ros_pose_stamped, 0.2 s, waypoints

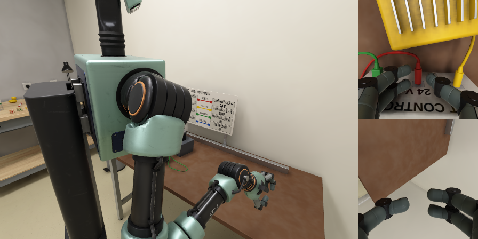R 471 -308 237, 78 -14 -61, 62 26 74, 22, tips 0 -20 130, 12 19 131, -12 20 131. L 358 672 82, 5 1 -100, -11 99 0, 20, tips 0 19 146, 12 -18 147, -12 -18 146. Base. Camera -76 -526 717, 51 77 -38, 84 -55 2
right_pose: {position: {x: 0.4715, y: -0.3077, z: 0.2373}, orientation: {x: 0.568, y: 0.694, z: 0.215, w: 0.387}}
right_gripper: {position: 0.0221}
right_thumb: {thumb_x: 0.0000, thumb_y: -0.0200, thumb_z: 0.1298}
right_index: {index_x: 0.0115, index_y: 0.0189, index_z: 0.1308}
right_middle: {middle_x: -0.0115, middle_y: 0.0195, middle_z: 0.1309}
left_pose: {position: {x: 0.3579, y: 0.6718, z: 0.0820}, orientation: {x: -0.057, y: 0.998, z: 0.003, w: 0.027}}
left_gripper: {position: 0.0200}
left_thumb: {thumb_x: 0.0000, thumb_y: 0.0193, thumb_z: 0.1456}
left_index: {index_x: 0.0115, index_y: -0.0177, index_z: 0.1471}
left_middle: {middle_x: -0.0115, middle_y: -0.0180, middle_z: 0.1462}
base: {forward: 0.0000, left: 0.0000, turn_left: 0.000}

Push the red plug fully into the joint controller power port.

right_pose: {position: {x: 0.4720, y: -0.3076, z: 0.2371}, orientation: {x: 0.568, y: 0.693, z: 0.216, w: 0.387}}
right_thumb: {thumb_x: 0.0000, thumb_y: -0.0203, thumb_z: 0.1290}
right_index: {index_x: 0.0115, index_y: 0.0190, index_z: 0.1301}
right_middle: {middle_x: -0.0115, middle_y: 0.0192, middle_z: 0.1307}
left_pose: {position: {x: 0.3588, y: 0.6716, z: 0.0691}, orientation: {x: -0.058, y: 0.998, z: 0.004, w: 0.027}}
left_gripper: {position: 0.0202}
left_thumb: {thumb_x: 0.0000, thumb_y: 0.0193, thumb_z: 0.1459}
left_index: {index_x: 0.0115, index_y: -0.0178, index_z: 0.1473}
left_middle: {middle_x: -0.0115, middle_y: -0.0184, middle_z: 0.1463}
base: {forward: 0.0000, left: 0.0001, turn_left: 0.000}
